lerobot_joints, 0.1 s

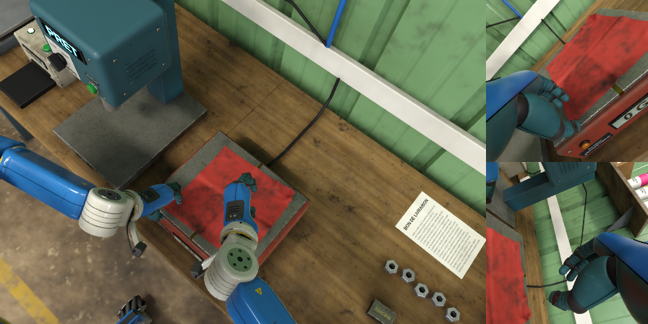R joints 54 56 -70 121 9 -48 46, 585 -57 160, 57 -2 -82, 57 73 37, 28, tips 15 25 124, 21 68 126, 4 68 125. L joints 36 46 -63 125 16 -85 78, 467 98 38, 0 1 -100, -100 -1 0, 40, tips 16 -39 124, 21 -95 125, 4 -95 125. Torso joints 801. Base. Camera 305 -215 937, 39 26 -89, 65 -76 6
{"right_j1.pos": 54.5, "right_j2.pos": 56.3, "right_j3.pos": -69.5, "right_j4.pos": 120.5, "right_j5.pos": 8.6, "right_j6.pos": -47.9, "right_j7.pos": 46.3, "right_grip.pos": 29, "right_thumb_x.pos": 15.5, "right_thumb_y.pos": 25.3, "right_thumb_z.pos": 124.4, "right_index_x.pos": 20.9, "right_index_y.pos": 68.5, "right_index_z.pos": 125.7, "right_middle_x.pos": 4.1, "right_middle_y.pos": 68.3, "right_middle_z.pos": 125.1, "left_j1.pos": 35.7, "left_j2.pos": 46.4, "left_j3.pos": -62.8, "left_j4.pos": 124.7, "left_j5.pos": 15.5, "left_j6.pos": -84.7, "left_j7.pos": 78.1, "left_grip.pos": 42, "left_thumb_x.pos": 15.7, "left_thumb_y.pos": -39.4, "left_thumb_z.pos": 124.3, "left_index_x.pos": 20.7, "left_index_y.pos": -94.8, "left_index_z.pos": 125.4, "left_middle_x.pos": 4.0, "left_middle_y.pos": -94.7, "left_middle_z.pos": 125.4, "t1.pos": 801.5, "forward.pos": 0.0, "left.pos": 0.0, "turn_left.pos": 0.0}

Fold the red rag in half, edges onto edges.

{"right_j1.pos": 54.0, "right_j2.pos": 55.1, "right_j3.pos": -67.9, "right_j4.pos": 121.0, "right_j5.pos": 19.8, "right_j6.pos": -61.2, "right_j7.pos": 58.6, "right_grip.pos": 29, "right_thumb_x.pos": 15.4, "right_thumb_y.pos": 25.5, "right_thumb_z.pos": 124.3, "right_index_x.pos": 21.4, "right_index_y.pos": 68.9, "right_index_z.pos": 125.5, "right_middle_x.pos": 4.1, "right_middle_y.pos": 68.5, "right_middle_z.pos": 125.2, "left_j1.pos": 35.8, "left_j2.pos": 46.5, "left_j3.pos": -62.8, "left_j4.pos": 124.8, "left_j5.pos": 15.6, "left_j6.pos": -84.9, "left_j7.pos": 78.1, "left_grip.pos": 42, "left_thumb_x.pos": 15.7, "left_thumb_y.pos": -39.4, "left_thumb_z.pos": 124.2, "left_index_x.pos": 20.7, "left_index_y.pos": -94.8, "left_index_z.pos": 125.4, "left_middle_x.pos": 4.1, "left_middle_y.pos": -95.2, "left_middle_z.pos": 125.1, "t1.pos": 800.2, "forward.pos": 0.0, "left.pos": 0.0, "turn_left.pos": 0.0}
